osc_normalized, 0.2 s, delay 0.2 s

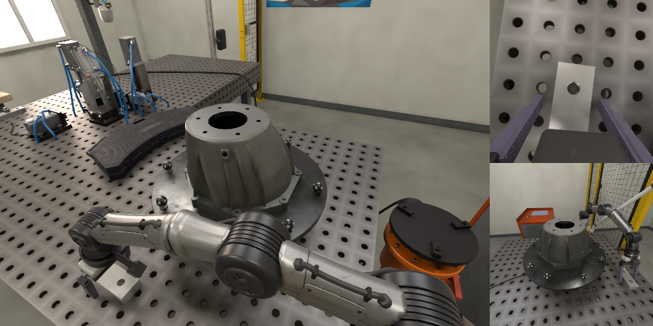R 442 552 18, 24 24 -94, 71 -70 0, 80. Camera 50 322 568, 77 -23 -60, -31 -95 -4

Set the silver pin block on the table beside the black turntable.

[-0.031, -0.042, 0.273, 0.000, 0.000, 0.000, -1.00]
